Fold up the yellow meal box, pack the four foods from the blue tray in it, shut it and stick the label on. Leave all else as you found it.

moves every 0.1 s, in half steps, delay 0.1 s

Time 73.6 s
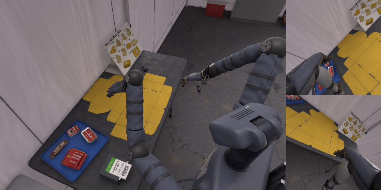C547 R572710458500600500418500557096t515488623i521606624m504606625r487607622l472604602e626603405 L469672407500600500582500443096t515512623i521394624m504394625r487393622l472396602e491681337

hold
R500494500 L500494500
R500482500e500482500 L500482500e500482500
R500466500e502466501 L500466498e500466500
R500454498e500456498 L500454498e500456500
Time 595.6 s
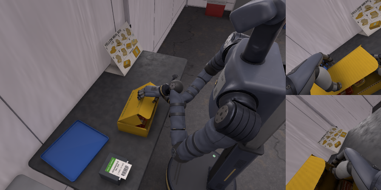C547 R506718463400499506506499600000t515538624i520551626m504552624r488550622l473558609e605689481 L501699428472595510590530468065t515494624i521415625m504414625r487414621l473412609e539695342

hold
Rl501497499 L496502499t501493500
L492506500500500500500
L488508501500500498500t501493500
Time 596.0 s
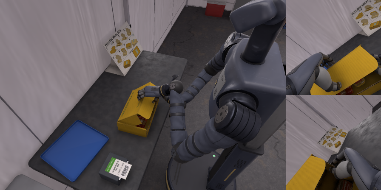C547 R506718463400499506506499600000t515538624i520551626m504552624r488550622l472558609e605689481 L501699428472595510590530468064t515493624i521415625m504414625r487414621l473412609e539695342

L486510503500500498500
L486512503500500498500t502493500
L486512503499500496500
L484510504499500496500t502493501
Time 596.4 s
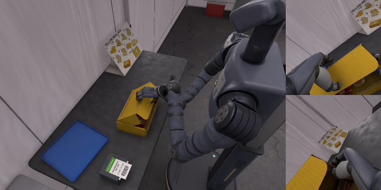C547 R506718463400499506506499600000t515538624i520551626m504552624r488550622l472557609e605689481 L499701429474596509591527468063t515492624i521415625m504414625r487414621l473412609e539694342

L484510504499500496500
L486510503499498496500t502492501
L490508502
L490506502500500498500m501501500
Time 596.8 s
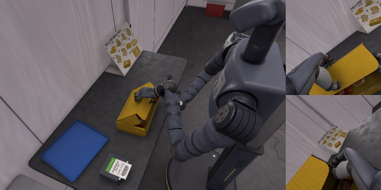C547 R506718463400499506506499600000t515538624i520551626m504552624r488550622l472557609e605689481 L497703429478597508592524468063t515492625i521414625m504414625r487414621l473412609e538694343

Rt503530485i499481490m500496498 Lt501496500i500502500r500506500l500506500
Lt500493500i500505500m500502500
hold
Li500503500r500501500
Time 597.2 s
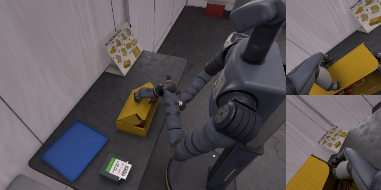C547 R506718463400499506506499600000t515538624i521551625m504552624r488550622l472557609e605689481 L496704430478597507592523468063t515493625i521416625m504415625r487418621l473418609e537694344

hold
L498502500500500502500
L498502500501500506500
L498502500502500508500t501492500
L498504500502500508500r500501500
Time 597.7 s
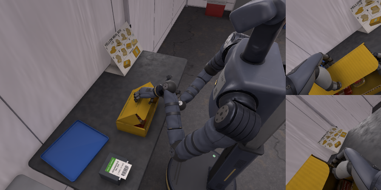C547 R506718463400499506506499600000t515538624i521551625m504552624r488550622l472557609e605689481 L496704430477597508591525468062t514493625i521416625m504415625r487418621l473418609e538694343

L497504503504500507500
L497504503503500505500
L498502500501500504500r500501500
hold
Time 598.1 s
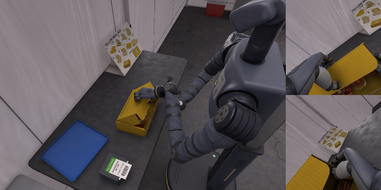C547 R506718463400499506506499600000t515538624i521551625m504552624r488550622l472557609e605689481 L495704430472596510590529468060t514492625i521417625m504416625r487419621l473418609e538694342

hold
Rt501516494i499490496m500498499r500498499l500499500
R502500501t500501500i500499500m500499500r500499500l500500501
Rt500499500i500502500m500502500r500502500l500502500 Lt502494500
R502500501t500498500i500504500m500503500r500503500l500502500
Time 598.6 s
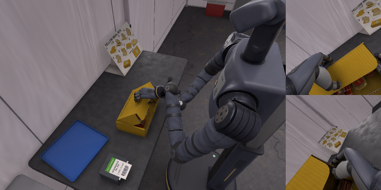C547 R506718463400499506506499600001t515536625i521552626m504553625r487550622l472558610e605689481 L496704430472595510590530468060t514491625i521417625m504416625r487419622l473418609e538694342

R503500503t500497499i500504500m500504500r500504500l500504499
Rt500493499i500511500m500508500r501507499l500507500
Rt500487499i500514500m500512500r501512500l500508500
Rt500489500m500511501r500510500l500509500
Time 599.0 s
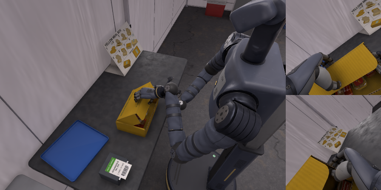C547 R507718463400499505505500600013t515531624i521559626m504559624r488556621l472563609e606688482 L496704430471595510590530468060t515491625i521417625m504416625r487419622l473418609e538694342

Rt500496501r499510500 Lt501492499i500504500m500503499l499502500
Rr499506500 Lm500503500
R502500500m500501500 Lm500502500
R511500495500502500500 Lt501493500i500503500
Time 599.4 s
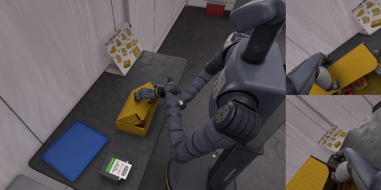C547 R507718463400499505505500600029t515524624i521568626m504568625r487568621l472571609e606688482 L495704430471595510590530468059t515491624i521417625m504417625r487419622l472420609e538694342

R520500491 Lt501495500i500502500
R533500492499502496500 Lt501497500i500501500m501500500
R543500500499500494500 Lt501498500
R547498515499498494500e532480529
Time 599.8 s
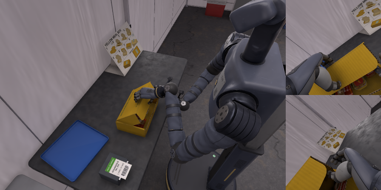C547 R513718462400501507507500600028t515525625i521568626m504568625r487568621l472571609e609688482 L495704430471595510590530468059t515491624i521417625m504417625r487419622l472420609e538694342

R545498530496496493500e533468543 Lt501498500i500501500m499500500
R536494545496492491500e534454553
R526490553495486489500
R516486558495484487500 L502504500500500502500
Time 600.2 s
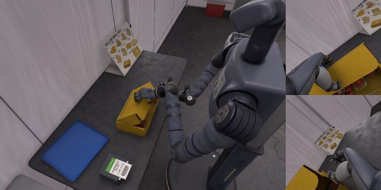C547 R522717471400508500500503600028t515525625i521568626m504568625r487568621l472571609e618678494 L495704430471595510590530468061t515492624i521417625m504417625r487419622l472420609e538694342

R511486559492482485500 L504508499501500506500
R505484561490478486500 L506512499504500509500t501496500
R500482558490474486500 L510516498505500511500
R494482551490474486500 L511520495505500513500
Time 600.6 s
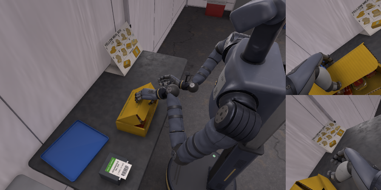C547 R524713483403518483484511598028t515525625i521568626m504568625r487568621l472571609e624661507 L497706430466593512588536469060t515492624i521417625m504416625r487419622l472420609e540695339

R488484544490476486500 L512522497506500515500
R487486532491480490500 L510522498504500516500i500501500
R491488523494486493500 L509524496504500516500
R495494512 L507524496506500515500
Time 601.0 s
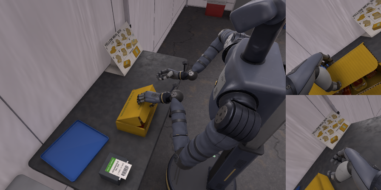C547 R522711490409524467471519594028t515525625i521568626m504568625r487568621l472571609e626648512 L499710429456588515583547470060t515492624i521417625m503416625r487419622l472420609e543696335

R497496505500498498500 L507522496505500513500
L505520497505500511500
L503518497504500509500
L502510500501500506500
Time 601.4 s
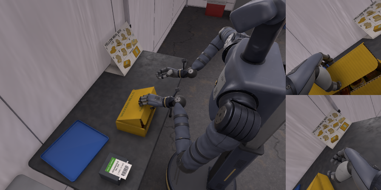C547 R522710490409524466470519594028t515525625i521568626m504568625r487568621l472571609e626647513 L500713428449584518579554472060t515492624i521417625m503416625r487419622l472420609e544697332

hold
hold
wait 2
L500506500501500504500
L500512500503500505500
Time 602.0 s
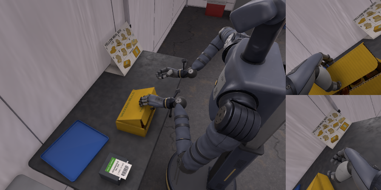C547 R522710490409524466470519594028t515525625i521568626m504568625r487568621l472571609e626647513 L500714428448583518579555472061t515492624i521417625m503416625r487419622l472420609e545697332

L501514498504500507500
L502514500502500510500
L502516500502500510500
L502516500504500509500
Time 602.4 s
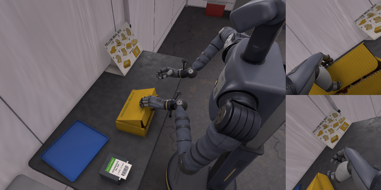C547 R522710490409524466471519594028t515525625i521568626m504568625r487568621l472571609e626647513 L501716428443580520575560473061t515492624i521417625m503416625r487419622l472420609e546698330

L502514500504500507500
L502510500501500506500
hold
hold
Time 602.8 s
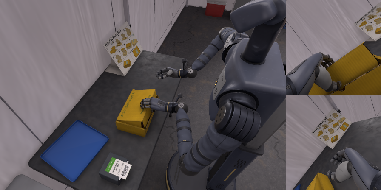C547 R522710490409524466470519594028t515525625i521568626m504568625r487568621l472571609e626647513 L501718428439576521572565474060t515492624i521417625m503416625r487419622l472420609e547698330

hold
L498498499498500492500t500497501m501501500e492500502
L498494499496498483500e491500504
L498492499492498475500t499495500
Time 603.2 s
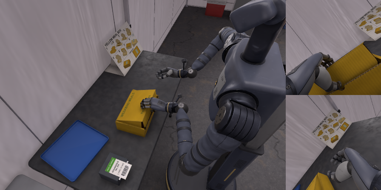C547 R522710490409524466470519594028t515525625i521568626m504568625r487568621l472571609e626647513 L502719428441578521573563474061t515492624i521416625m504416625r487419622l472420609e546698330

R500500500 L500492500489500472500t500490500i500503500m500502500
L502492500490500469500i500504500
L501494498490500469500t501493500i500506500m500504500l500501500
L501498498491500471500l500502500
